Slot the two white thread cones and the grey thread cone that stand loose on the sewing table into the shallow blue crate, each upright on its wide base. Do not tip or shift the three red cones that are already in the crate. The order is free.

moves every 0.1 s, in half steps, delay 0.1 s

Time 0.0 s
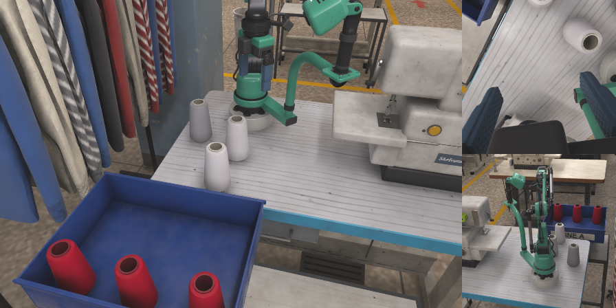C538 R513583415500600501449499586076

hold
R490510514498506502500
R474528536498514506500
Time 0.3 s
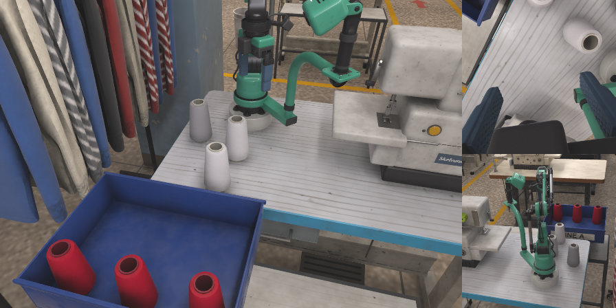C538 R512584416499600501450499587076

R461542558496524508500
R453550571496530510500
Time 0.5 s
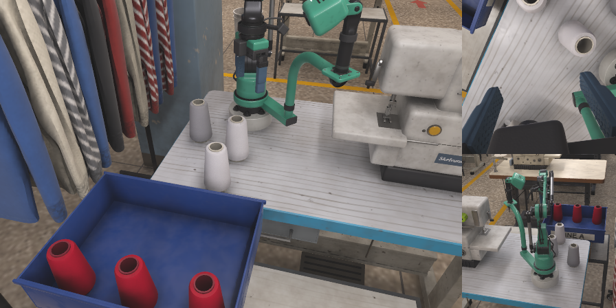C538 R508588421496600500457499590076

R451552573496534512500
R451548571496534514500
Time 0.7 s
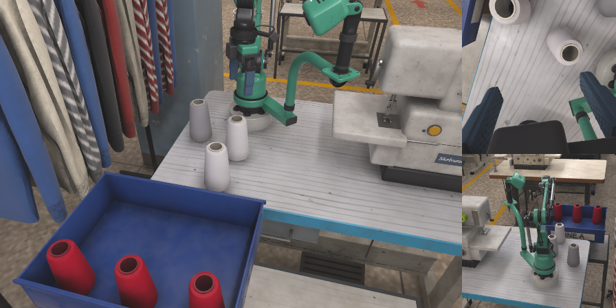C538 R503594429492600499469499595076

R451546569496532514500
R453548567498534514500
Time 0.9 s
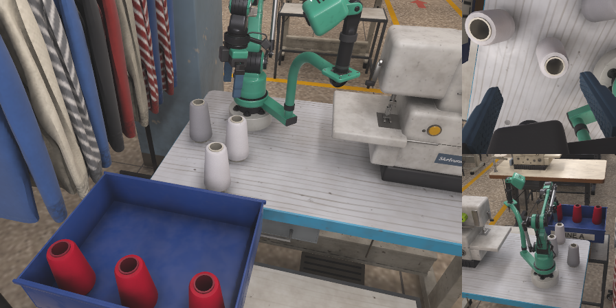C538 R498598437487599498480499598076

R453548565500534514500
R451550567500534514500
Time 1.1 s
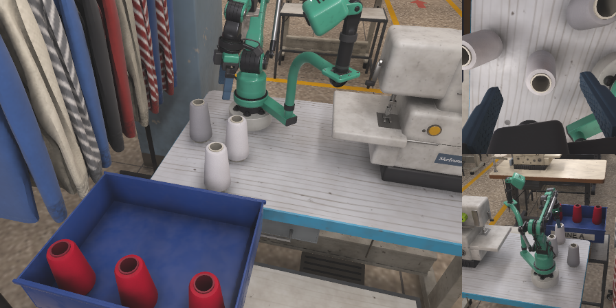C538 R493603444482598500492499600076

R451550569500532514500
R451550573502532514500
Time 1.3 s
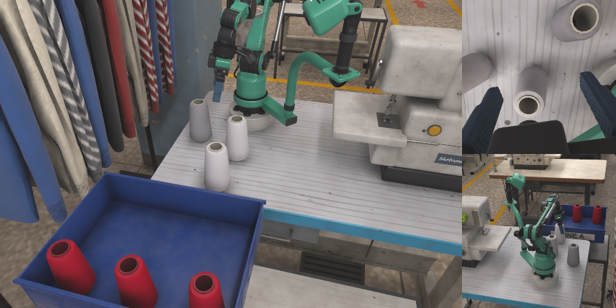C538 R488609451477597502504499600076

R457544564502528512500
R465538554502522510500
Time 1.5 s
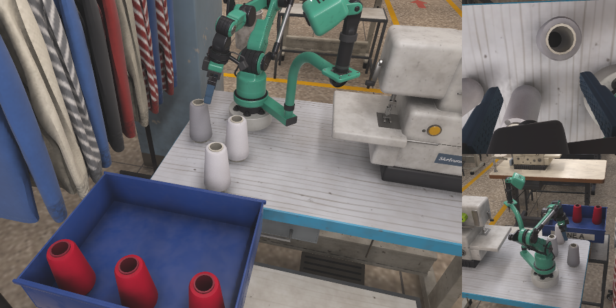C538 R483614458474596505515499599076

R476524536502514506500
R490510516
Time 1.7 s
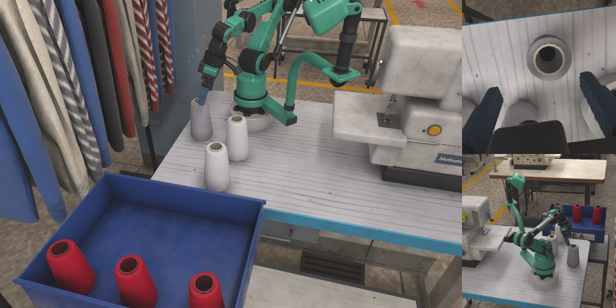C538 R481617462472596507520499598076

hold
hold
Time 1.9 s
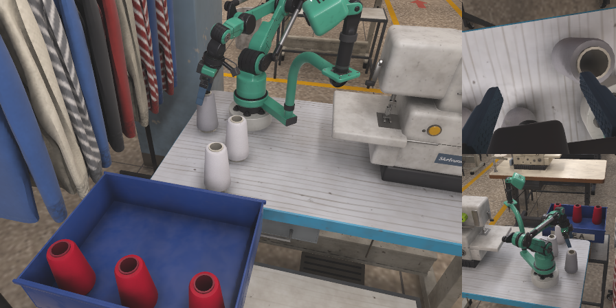C538 R480617463472596508521498598076

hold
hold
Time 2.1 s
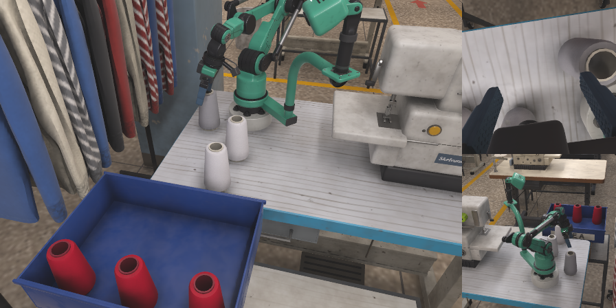C538 R480617463472596508521498598076

R502500506500512502500
R502500514500526502500
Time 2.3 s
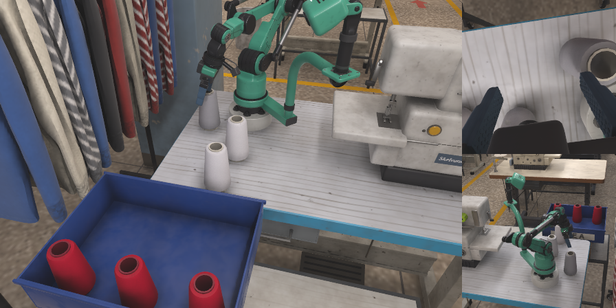C538 R481617463471595509524498597076

R504500518500534504500
R504500520502538504500
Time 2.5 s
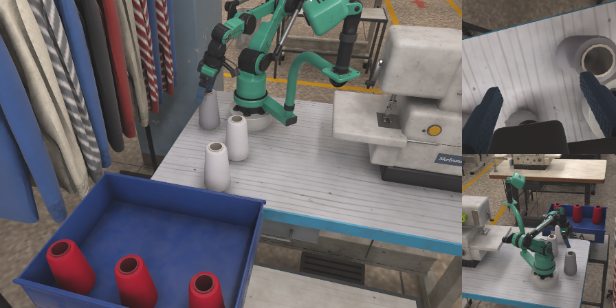C538 R481617465471595512535499594076

R506500518502538504500
R504500518502538504500
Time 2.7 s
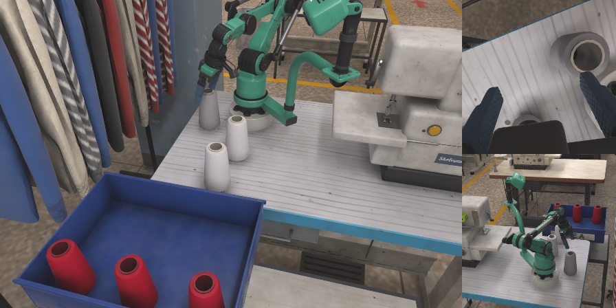C538 R482617467472595517548499588076

R504500518502538504500
R504502518504538502500
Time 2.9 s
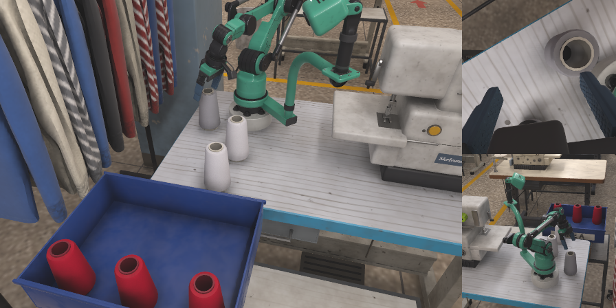C538 R482617469473594521560499580076

R506502516504538502500
R506500518504538502500
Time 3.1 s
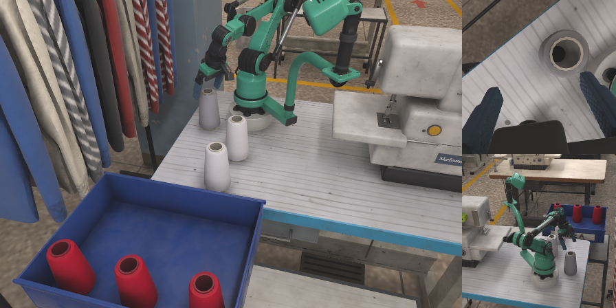C538 R483617471476594526570498571076

R508498518502538504500
R508500518502536504500
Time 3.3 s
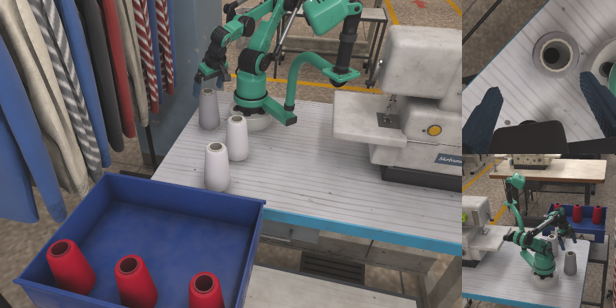C538 R484617473479593530579499561076

R506500514504530502500
R506500512504526500500
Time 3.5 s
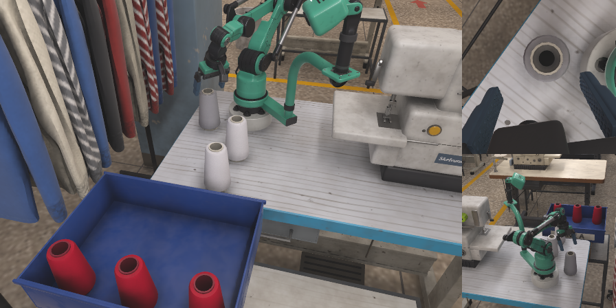C538 R484617475482592533586499551076

R504500508
R502500504500504500500
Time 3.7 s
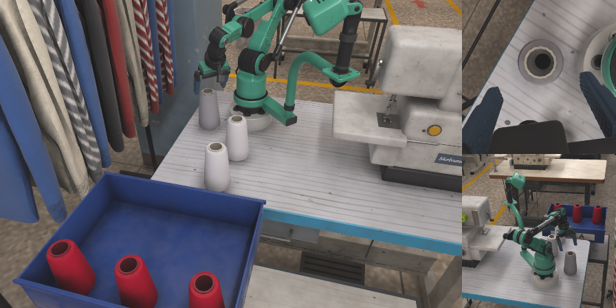C538 R485617476484592535589498546076

R500500500
hold
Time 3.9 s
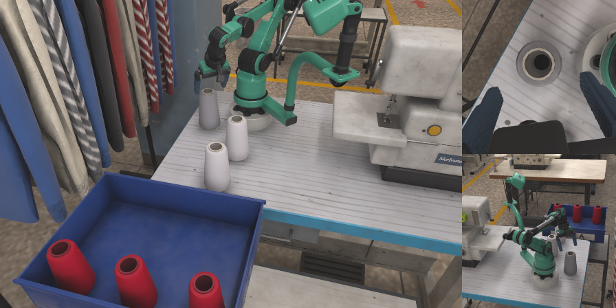C538 R485617476484592535589498545076

R498504502
R494528512
R488554522
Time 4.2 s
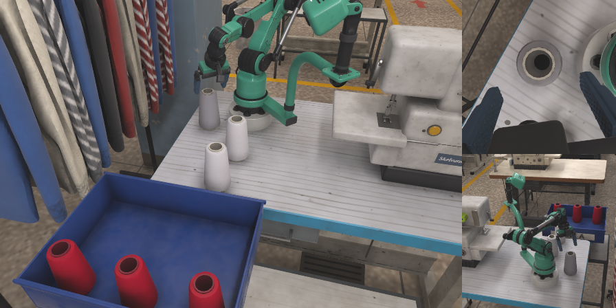C538 R485618476484592535589498545076

R488562526
R488558524
